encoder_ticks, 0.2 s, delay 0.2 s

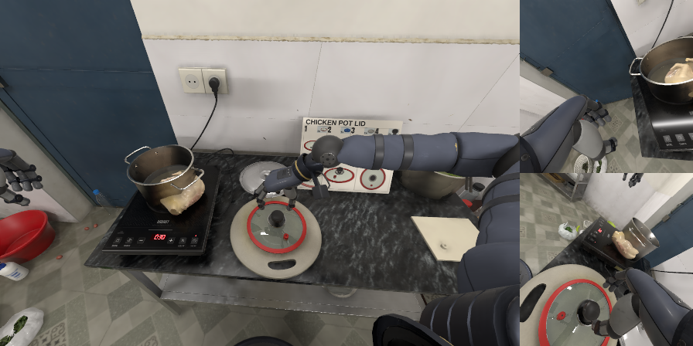R joints 99 65 -109 121 95 -42 -12, 448 -178 121, 0 0 -100, 45 90 0, 62, tips 15 8 124, 24 85 126, 6 85 125, -10 40 66, -21 39 59. L joints 66 66 -40 111 65 -90 36, 536 351 270, 1 1 -100, -100 -4 -1, 30, tips 15 -24 124, 21 -69 126, 4 -69 125, -12 -69 121, -27 -71 109. Torso joints 610. Base. Head -18 43. Camera 129 -25 577, 70 -23 -68, -31 -95 0
3171,2789,806,3422,3127,1571,1909,62,15,8,124,24,85,126,6,85,125,-10,40,66,-21,39,59,2796,2798,1589,3307,2792,1028,2462,30,15,-24,124,21,-69,126,4,-69,125,-12,-69,121,-27,-71,109,610,0,0,2048,1843,2538

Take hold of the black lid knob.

3151,2802,803,3416,3137,1580,1862,62,15,8,124,24,85,125,6,85,125,-10,40,66,-21,39,59,2782,2835,1609,3319,2839,1043,2429,30,15,-24,124,21,-69,126,4,-68,125,-12,-70,121,-28,-71,109,610,0,0,2048,1843,2538
